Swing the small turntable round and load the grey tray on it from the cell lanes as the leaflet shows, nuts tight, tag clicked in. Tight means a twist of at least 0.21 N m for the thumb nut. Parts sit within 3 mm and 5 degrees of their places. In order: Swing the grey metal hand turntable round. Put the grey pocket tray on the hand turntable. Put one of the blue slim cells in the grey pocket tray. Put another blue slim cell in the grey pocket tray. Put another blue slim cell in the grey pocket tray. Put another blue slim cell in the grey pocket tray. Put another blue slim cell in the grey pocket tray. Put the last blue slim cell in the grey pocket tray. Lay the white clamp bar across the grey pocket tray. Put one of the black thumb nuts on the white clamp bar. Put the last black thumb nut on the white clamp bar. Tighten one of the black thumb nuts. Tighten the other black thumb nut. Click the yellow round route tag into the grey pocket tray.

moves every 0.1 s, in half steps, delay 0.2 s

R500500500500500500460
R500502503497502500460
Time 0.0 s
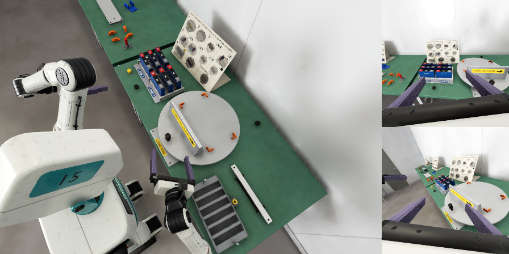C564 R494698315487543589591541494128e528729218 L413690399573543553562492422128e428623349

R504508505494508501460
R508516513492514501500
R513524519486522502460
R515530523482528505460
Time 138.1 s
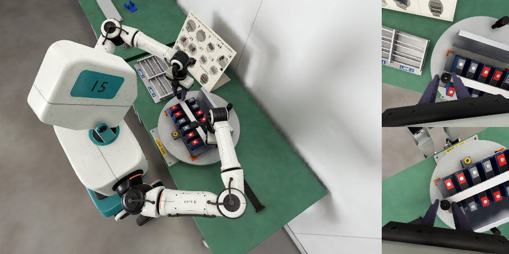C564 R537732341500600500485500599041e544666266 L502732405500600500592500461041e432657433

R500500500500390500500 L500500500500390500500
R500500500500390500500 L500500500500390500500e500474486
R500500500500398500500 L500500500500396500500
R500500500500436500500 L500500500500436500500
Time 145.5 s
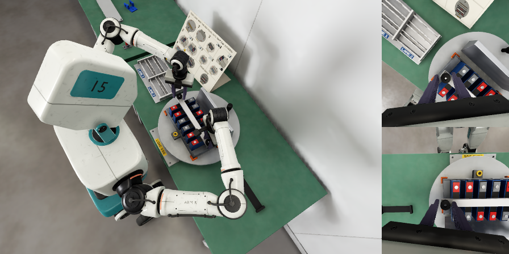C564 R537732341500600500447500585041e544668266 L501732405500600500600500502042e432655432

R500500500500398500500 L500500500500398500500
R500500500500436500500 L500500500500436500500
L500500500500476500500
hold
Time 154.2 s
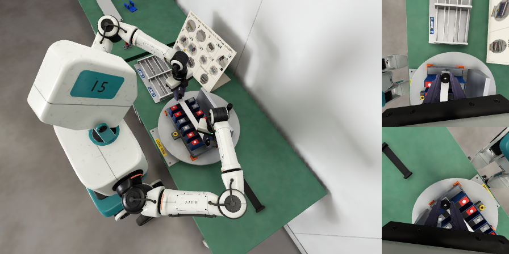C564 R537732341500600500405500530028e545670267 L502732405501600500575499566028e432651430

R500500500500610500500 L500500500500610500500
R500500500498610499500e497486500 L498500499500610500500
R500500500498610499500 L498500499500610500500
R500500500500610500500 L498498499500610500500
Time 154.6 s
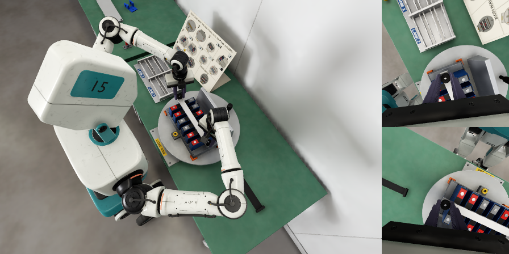C564 R537732341500600500442500582028e544668266 L502732405501600500600499507028e432656432

R500500500500610500500e496486499 L497498500502610501500
R500500500498610499500 L497498500502610501500
R500500500498610499500 L497498500500610500500
R500500500500610500500e494484498 L497498500499610502500e501512506
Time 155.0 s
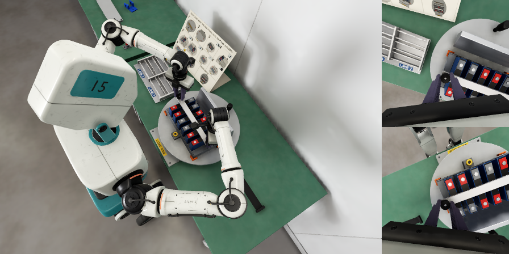C564 R537732341500600500521500598028e544665266 L502732405501600500573500431028e432660434

R500500500500610500500 L497498500500610500500
R500500500500610500500 L497498500500610500500
R500500500498612499500 L497498500502610501500
R500500500498612499500e492478501 L496498502502610501500
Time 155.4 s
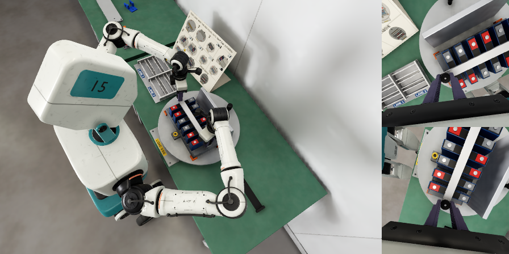C564 R537732341500600500586500550028e543662266 L502732404501600500498500400028e433664435

R500500500498610499500 L496498502502612501500
R500500500500610497500 L498498503500612500500e502508501
R500500500500610497500 L498498503502610501500
R500500500501610498500 L498498503502610501500
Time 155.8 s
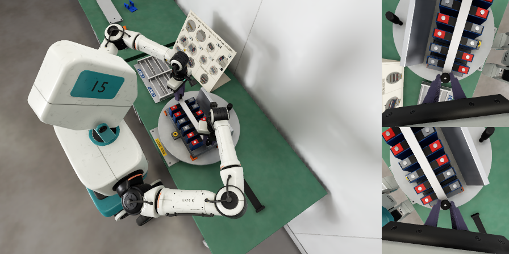C564 R537732341499600499595500469028e541658266 L502732404501600500424500435028e433667436

R500500500500610500500e492478501 L498498503502610501500
R500500500498610499500 L498498503502610501500
R500498500498610499500 L498498503502610501500
R500498500498610499500 L498498503502610501500
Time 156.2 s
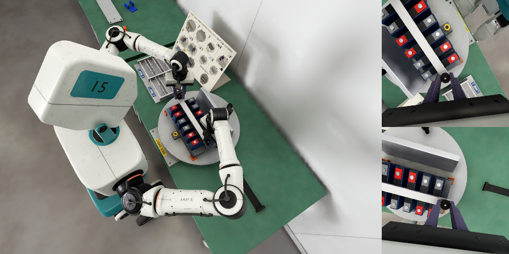C564 R538732341500600500541500409028e539654267 L502732404501600500401501512028e434670437

R500498500500610500500 L499498502500610500500
R500498500500610500500e487474505 L499498502500610500500e500504500
R500498500498610499500 L499498502502610501500
R500498500498604499513 L499498502502602501513
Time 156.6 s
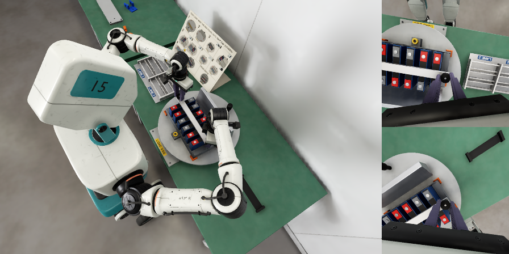C564 R538732341500600500461500408028e537650267 L502732404500600500442501581028e434672437

R500498500500564500500 L499498502500564500500
R500498500500522500500
hold
R500500500500492500500 L500500500500492500500
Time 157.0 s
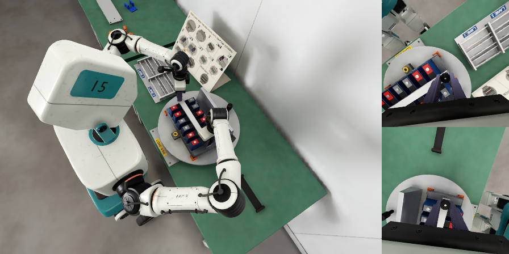C564 R538732341500600500416500446041e536647268 L502732405500600500497500600038e434673437

R500502500500454500500 L500500500500454500500
R498502499500412500500 L500500500500412500500
R498500499500392500500e510520497 L501500498500394500500e500486497
R500500500500390500500 L501500498500390500500
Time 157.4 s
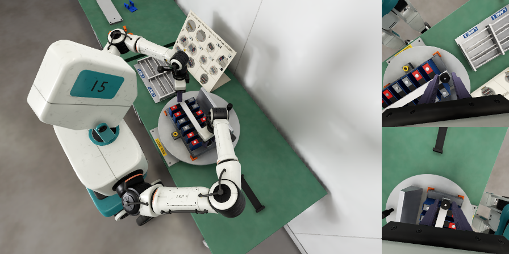C564 R538732341500600500431500428041e537649267 L501732405500600500474500597041e434673437

R500500500500390500500 L500500500500390500500
R500500500500390500500 L500500500500390500500
R500500500500390500500e508516499 L500500500500390500500e497484498
R500500500500390500500 L500500500500390500500
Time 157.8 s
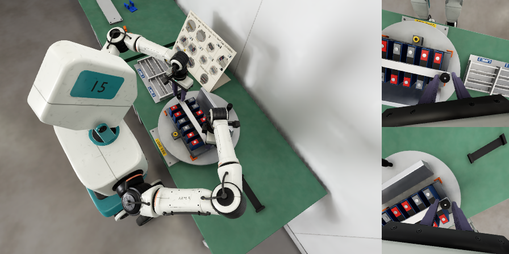C564 R537732341500600500507500400041e539654267 L502732405500600500411500546041e434670437

R500500500500390500500 L500500500500390500500
R500500500500390500500 L500500500498390499500
R500500500500390500500e506514499 L500500500498390499500
R500500500499390502500 L500500500500390500500e495482497
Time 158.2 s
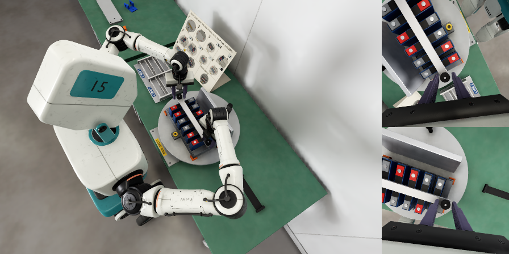C564 R537732341500600500578499438041e541658266 L502732405500600500406500466041e433668436

R500500500499390502500 L500498500500390500500
R500500500502390501500 L500500500500390500500
R500500500502390501500e504514498 L500500500500390500500
R500500500500390500500 L500500500500390500500
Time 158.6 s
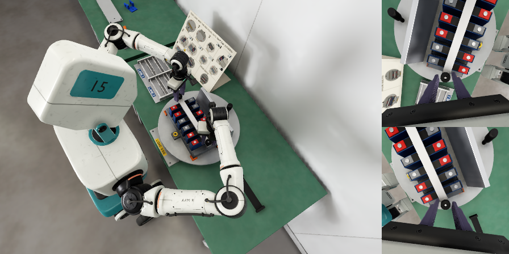C564 R537732341500600499599500516041e543662266 L501732405500600500462500407041e433664436

R500500500500390500500 L500500500500390500500e497480493
R500502500500390500500 L500500500500390500500
R500500500500390500500 L500500500500390500500
R500500500500390500500e503508502 L500500500500390500500
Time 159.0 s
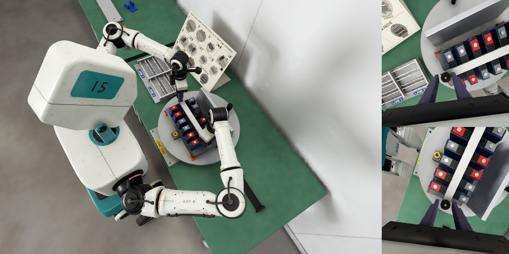C564 R537732341500600500555500584041e544665266 L502732405500600500543500410041e432661434

R500500500500390500500 L500500500500390500500
R500500500500390500500 L500500500500390500500
R500500500499390502500 L500500500500390500500e498478489
R500500500500390500500e502508501 L500498500500390500500
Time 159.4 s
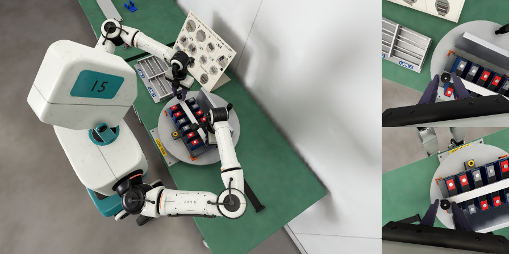C564 R537732341500600500475500597041e544668266 L501732405500600500596500471041e432657433

R500500500500390500500 L500500500500390500500
R500500500500398500500 L498500499500398500500
R500502500500436500500 L500500500500436500500
hold
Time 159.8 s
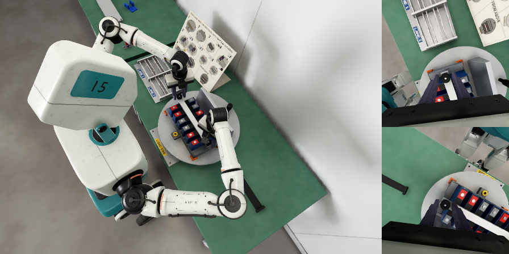C564 R537732341500600500412500547041e545670267 L501732405500600500586500551041e432652430

L502500501500496500500
R500500500500500500477 L500500500500500500477
L500500500
hold
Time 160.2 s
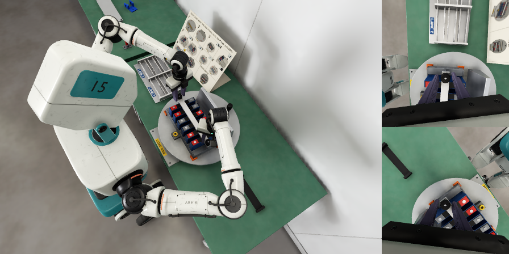C564 R537732341500600500405500530041e545671266 L502732405500600500575500566041e432652430

hold
hold
hold
hold
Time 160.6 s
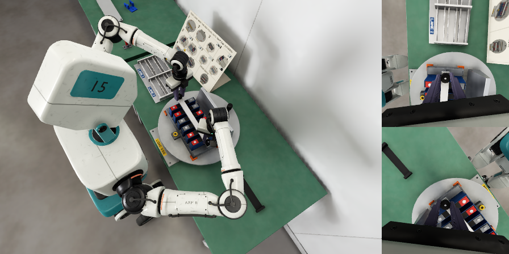C564 R537732341500600500405500530029e545671266 L502732405500600500575500566028e432652430

hold
R500500500500546500500 L500500500500546500500
R500500500500592500500e496484502 L500500500500592500500
R500500500500608500500 L500500500500608500500
R500500500500608500500 L500500500500610500500
R500500500498608499500 L498500499500610500500
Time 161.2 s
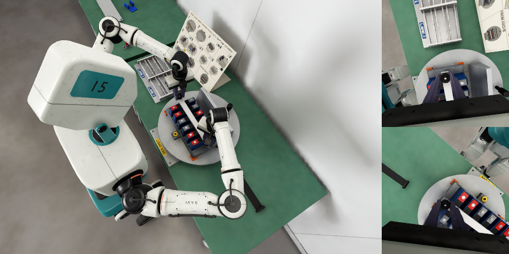C564 R537732341500600500427500568029e545668266 L502732405500600500596500528028e432655432

R500500500498610499500e496484502 L498500499500610500500e501514506
R500500500500610500500 L498500499500610500500
R500500500500610500500 L497498500500610500500
R500498500500610500500e494484501 L497498500500612500500
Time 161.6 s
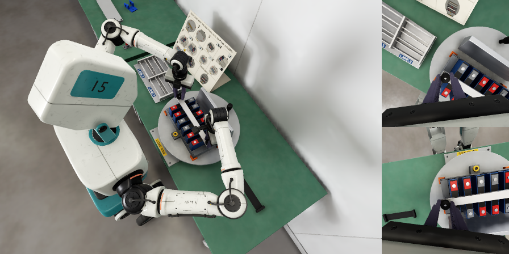C564 R537732341500600500500500600029e544666266 L502732405500600500585500448028e432659434

R500498500500608500500 L497498500500612500500
R500498500498608499500 L497498500500610500500
R500498500498610499500e494482501 L497498500502610501500e502510504
R500498500500610500500 L496498502502610501500
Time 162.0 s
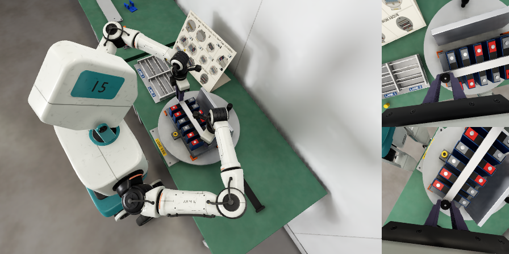C564 R537732341500600500573500568029e543663266 L502732405500600500518500402028e433664435

R500498500500610500500 L496498502500610500500
R500498500500610500500e493482500 L496498502500610500500
R500498500500608500500 L498498503502610501500
R498498499500608500500 L498498503503610500500e502506501
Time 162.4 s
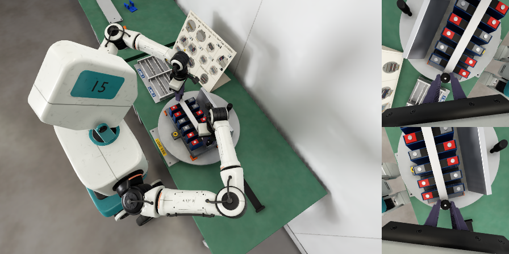C564 R538732341500600500600500492029e542660266 L502732404500600499440500420028e433667436

R498498499500610500500 L498498503501610498500
R498498499500610500500 L498498503500610500500
R500498500498610499500e490478503 L498498503502610501500
R500498500498610499500 L498498503503610500500
